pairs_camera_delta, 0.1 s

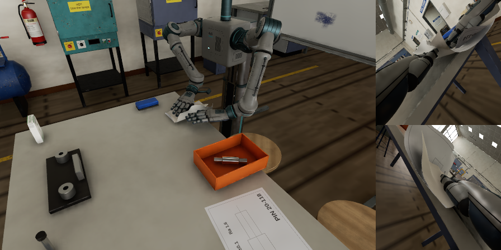R -13 -44 1190, -20 94 26, -33 19 -92, 25, tips 50 105 73, 27 140 92, 4 150 97, -18 142 92, -40 121 80. L 82 11 1066, -40 72 56, 91 36 18, 27, tips 55 -104 74, 27 -141 91, 4 -150 97, -18 -142 92, -39 -120 81. Camera 1492, -2 -81 -59

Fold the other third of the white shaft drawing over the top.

R: position x=-1 y=+4 z=+4 rotation rx=+1.3 ry=+0.2 rz=-0.1 grip=-2 thumb thumb_x=+1 thumb_y=-1 thumb_z=+1 index index_x=+0 index_y=-3 index_z=+3 middle middle_x=+1 middle_y=-3 middle_z=+3 ring ring_x=+0 ring_y=-1 ring_z=+0 little little_x=+0 little_y=+0 little_z=+0 | L: position x=-3 y=-9 z=+5 rotation rx=+0.0 ry=-0.3 rz=-0.8 grip=+1 thumb thumb_x=+1 thumb_y=+0 thumb_z=+0 index index_x=+0 index_y=+0 index_z=+0 middle middle_x=+0 middle_y=+1 middle_z=+1 ring ring_x=+1 ring_y=+0 ring_z=+1 little little_x=+0 little_y=+1 little_z=+1
